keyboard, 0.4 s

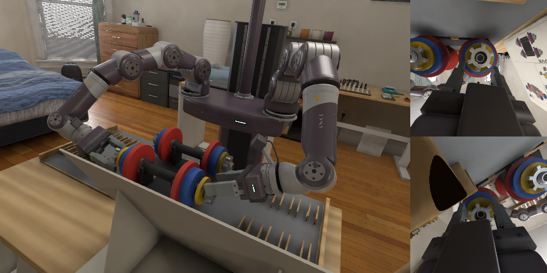R -219 394 630, 89 32 -34, 44 -36 82, 57. L 58 348 480, -82 44 36, -46 -15 -87, 58. Base. Camera 455, 4 43 90, 100 -9 0

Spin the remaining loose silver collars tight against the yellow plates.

R> a6 r46 s15 k2 j1 L> a4 f44 s6 i2 l1 B -1 0 0.0
